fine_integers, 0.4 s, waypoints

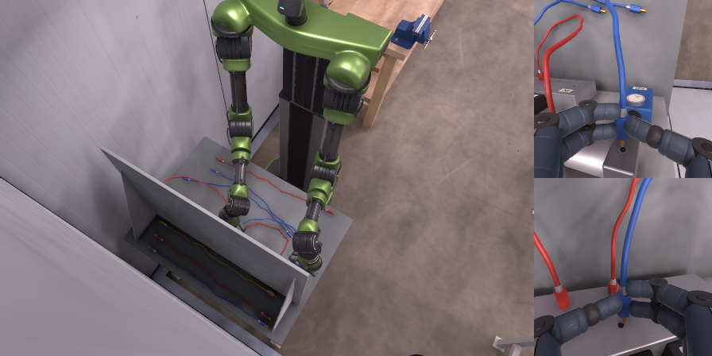R 551 24 949, 22 27 -94, -13 96 24, 4, tips 0 -9 126, 12 11 130, -12 12 131. L 552 355 1085, 10 -26 -96, 11 96 -25, 3, tips 0 10 126, 12 -10 130, -12 -12 131. Base. Camera 900 476 2692, -34 -25 -91, -54 84 -3
55088,2412,94905,-1428,28810,3795,356,0,-943,12612,1152,1075,13035,-1151,1170,13120,55177,35537,108519,1468,29983,-3955,348,0,958,12592,1151,-1049,13021,-1151,-1151,13108,0,0,0

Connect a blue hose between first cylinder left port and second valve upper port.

56004,2244,94768,-1093,29590,3775,0,0,839,11317,1152,-601,11942,-1152,-639,11920,56644,35499,108537,1134,30428,-3973,0,0,-820,11298,1151,575,12010,-1151,659,11908,-16,5,2
